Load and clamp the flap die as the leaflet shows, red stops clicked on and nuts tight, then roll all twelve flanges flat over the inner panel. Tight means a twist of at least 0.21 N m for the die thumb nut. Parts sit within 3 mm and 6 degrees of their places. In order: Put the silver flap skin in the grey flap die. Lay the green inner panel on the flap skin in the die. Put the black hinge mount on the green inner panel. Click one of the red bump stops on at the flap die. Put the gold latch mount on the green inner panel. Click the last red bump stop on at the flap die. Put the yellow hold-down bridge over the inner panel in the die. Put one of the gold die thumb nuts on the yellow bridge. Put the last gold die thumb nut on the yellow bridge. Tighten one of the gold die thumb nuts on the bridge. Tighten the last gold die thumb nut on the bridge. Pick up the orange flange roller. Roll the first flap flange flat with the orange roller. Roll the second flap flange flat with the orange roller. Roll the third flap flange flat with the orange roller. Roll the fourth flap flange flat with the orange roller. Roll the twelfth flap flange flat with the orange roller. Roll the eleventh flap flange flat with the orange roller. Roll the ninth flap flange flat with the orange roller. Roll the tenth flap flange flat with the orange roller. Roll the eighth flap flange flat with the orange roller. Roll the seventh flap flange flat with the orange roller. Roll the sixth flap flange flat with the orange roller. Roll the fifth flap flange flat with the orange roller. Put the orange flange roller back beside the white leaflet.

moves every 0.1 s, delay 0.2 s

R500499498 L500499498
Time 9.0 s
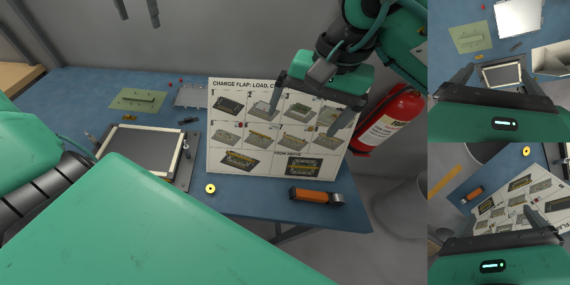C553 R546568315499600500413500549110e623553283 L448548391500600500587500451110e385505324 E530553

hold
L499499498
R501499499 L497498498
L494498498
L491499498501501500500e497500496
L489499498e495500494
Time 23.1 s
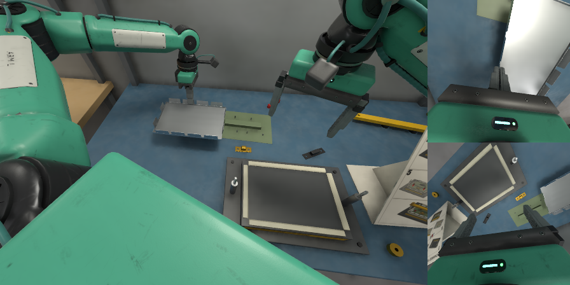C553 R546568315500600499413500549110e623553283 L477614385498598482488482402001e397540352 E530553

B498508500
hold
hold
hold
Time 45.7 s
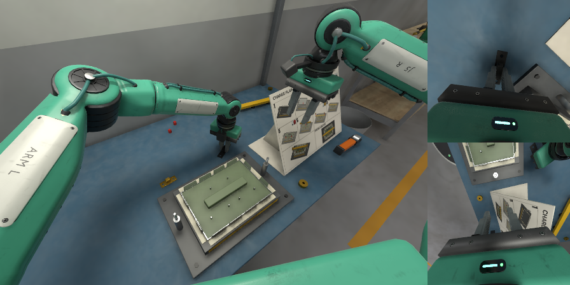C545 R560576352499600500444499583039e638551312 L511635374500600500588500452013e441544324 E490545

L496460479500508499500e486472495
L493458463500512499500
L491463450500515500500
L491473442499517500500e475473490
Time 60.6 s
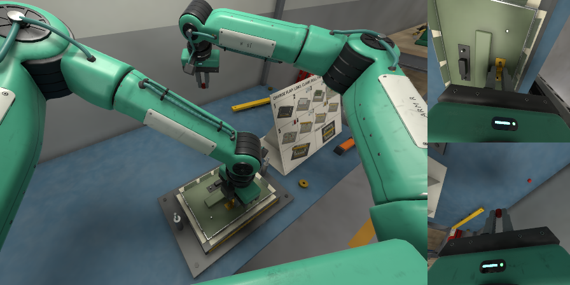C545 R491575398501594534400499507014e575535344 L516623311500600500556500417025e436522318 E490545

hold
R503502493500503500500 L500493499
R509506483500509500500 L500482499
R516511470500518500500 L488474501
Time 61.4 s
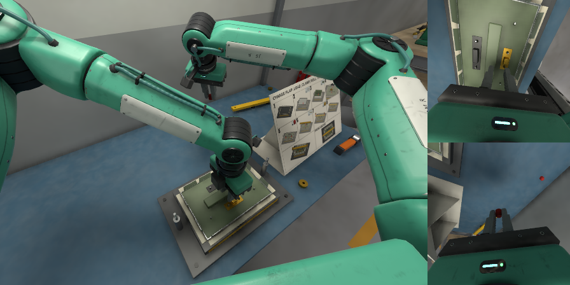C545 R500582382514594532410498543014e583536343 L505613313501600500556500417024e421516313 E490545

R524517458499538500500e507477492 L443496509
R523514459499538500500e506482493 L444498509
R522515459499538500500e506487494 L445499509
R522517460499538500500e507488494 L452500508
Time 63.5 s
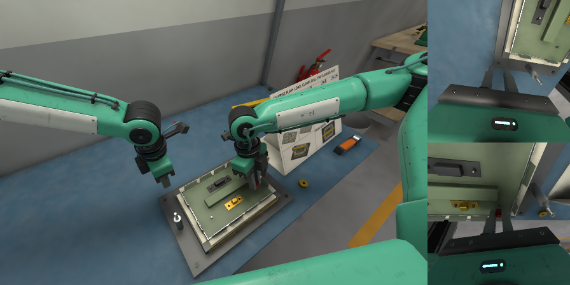C545 R533618323526594478565500576014e608540335 L465611320500600500556500417024e383518297 E490545

R501503501
R501504501
R501505501
R500505500
R500504499
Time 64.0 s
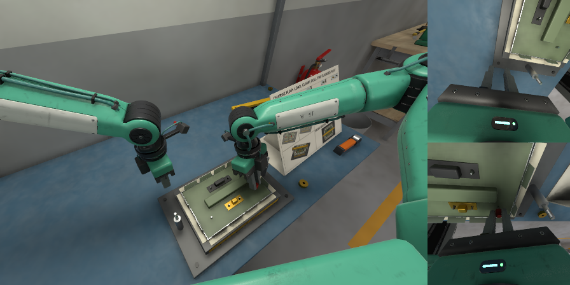C545 R534620323526594478565500576014e608541335 L465611320500600500556500417024e383518297 E490545

R500504500501500500500
R500505500
R500505500
R500504499
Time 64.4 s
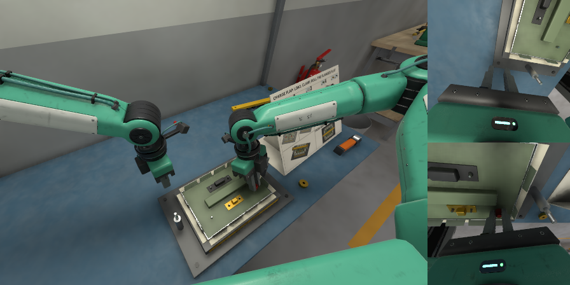C545 R534622324526594478565499576014e608543336 L465611320500600500556500417024e383518297 E490545

R500504500
R500499499
hold
hold
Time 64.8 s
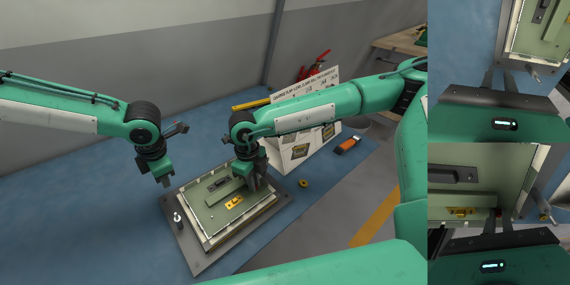C545 R534623324526594478565499576014e608543336 L465611321500600500556500417024e383518297 E490545

hold
hold
hold
R500500500500500500515
R500500500500500500512
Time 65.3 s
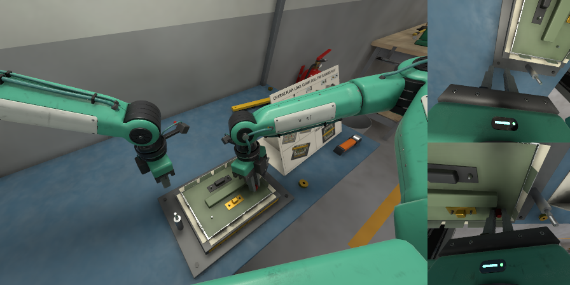C545 R534623324526594478565499576014e608543336 L465611320500600500556500417024e383518297 E490545

hold
hold
R499494500 L500500503500499500516
R496481502501500501500 L499500515501498499500
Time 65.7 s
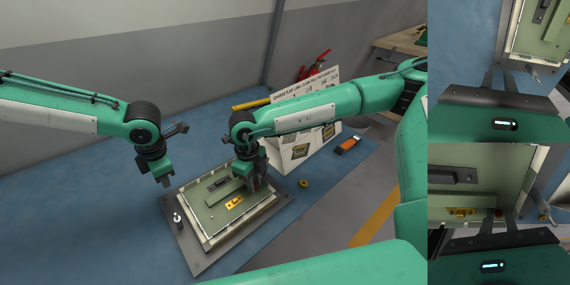C545 R534623324526594478565500576026e608543336 L465611320500600500556500417024e383518297 E490545

R497467506502500502500 L498502530502496498500
R505454511505500505500 L495503545502493497500e500511506
R514446514507500509500 L494505554503491496500e502513508
R522442514509500511500 L496504559504489495500e504515510
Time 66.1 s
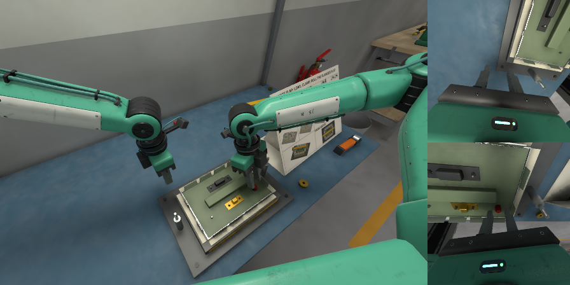C545 R533613326524595480565499576026e612537332 L464612329502600501560500420040e383521298 E490545

R525443513510500511500 L497504560505488495500e506516512
R525446512510500510500 L496503561506487495500e509515513
R523452511508500509500 L495504561507486495500e511516514
R518464508506500506500 L494504561507486496500e514516515
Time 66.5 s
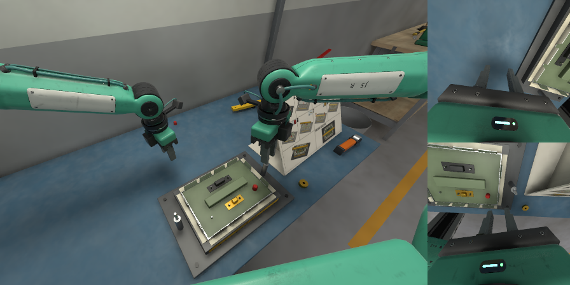C545 R542589332508599493566500576026e630532316 L462614355508599507572499431040e385527303 E490545

R511476505503500504500 L494504561507486496500e516518516
R504489502501500501500 L493505561507486496500e518518516
L491507561507487496500e519520516
R499499499 L491508560507488497500e523522517
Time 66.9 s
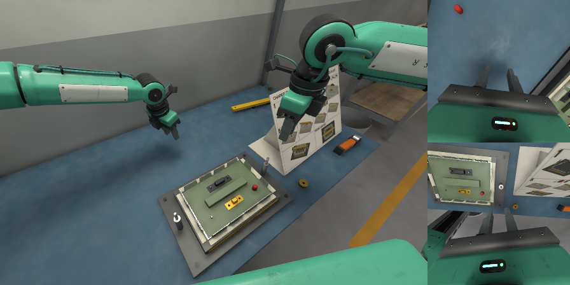C545 R549576336499600501566500575026e637532309 L459616381512598518585500447040e392534309 E490545

L491510557507488497500e526526519
L491513554506490498500e528528517
L490516546505492498500e527528515
L491518531504495499500
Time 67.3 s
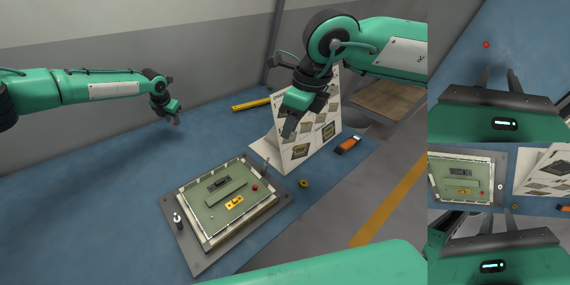C545 R549576336500600501566500575026e637532308 L455620406512595528593500462040e402543316 E490545

L492514516
L495507506
hold
hold
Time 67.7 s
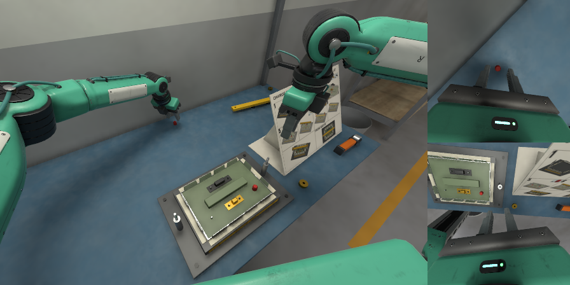C545 R549576336500600501566500575026e637532308 L452627418511594532595500468040e407551319 E490545

hold
hold
L501506497500499499500
L502513496
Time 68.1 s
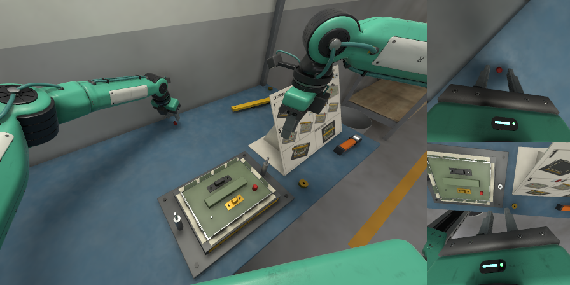C545 R549576336500600501566500575026e637532308 L452627418511594532595500468040e407551319 E490545

L501516496
L500514498
L499508499
hold
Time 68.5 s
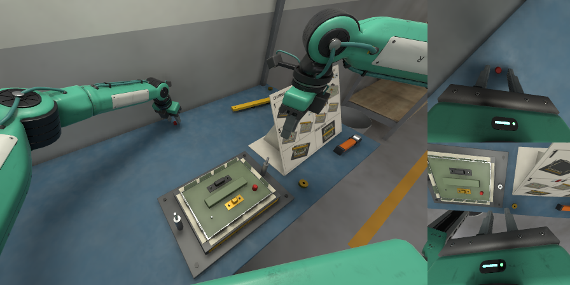C545 R549576336500600501566500575026e637532308 L452633417511594532595499468040e407554319 E490545

hold
L499498498500500500460
hold
hold
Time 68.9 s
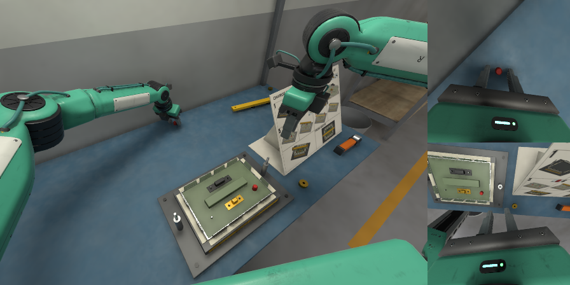C545 R549576336500600501566500575026e637532308 L452634417511594532595499468031e407555319 E490545

hold
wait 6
L504489489501502500500
L510480478501506500500e487481494
L517475463500513500500e481476491
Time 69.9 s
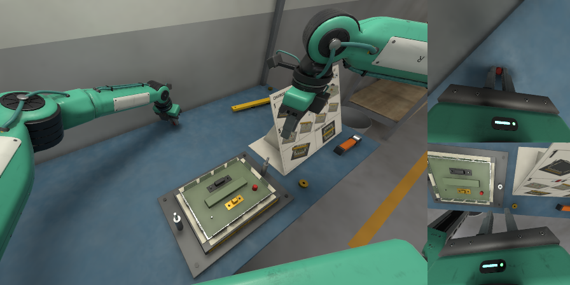C545 R549576336500600501566500575026e637532308 L452634417511594532595499468015e406553319 E490545

L523477450499519500500e476477487
L524481444499524500500e475482486
L523485442499527500500e476488486
L523488440499530499500e476494486
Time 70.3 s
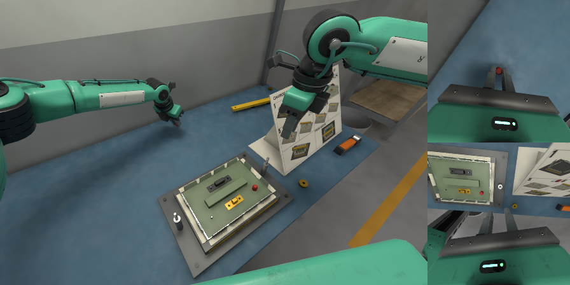C545 R549576336500600501566500575026e637532309 L461625401517594530586500449015e396542313 E490545

L523487439499532499500e479498488
L524487438499533500500e483500490
L525487437500534500500e487500492
L525488436499535500500e491500494
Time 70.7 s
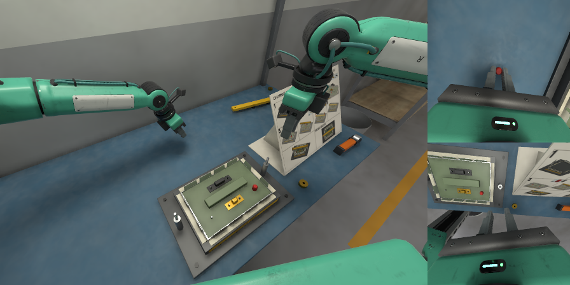C545 R549576336500600500566500575026e637532309 L471620376529594519556500417015e387539307 E490545

L524489435499535500500e493502496
L523490434499535499500e498502499
L522492435499534500500e502502502
L522492436499533500500e505501504
